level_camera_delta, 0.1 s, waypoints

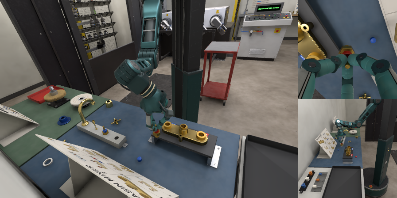R -14 399 421, -1 100 0, -100 -1 -1, 3, tips 0 -10 152, 8 5 153, -9 5 153. Base. Camera 568, -6 54 84, 99 10 0

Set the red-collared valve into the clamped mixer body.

R551492494499487499497t500508496i488493492m512493493 B500500500
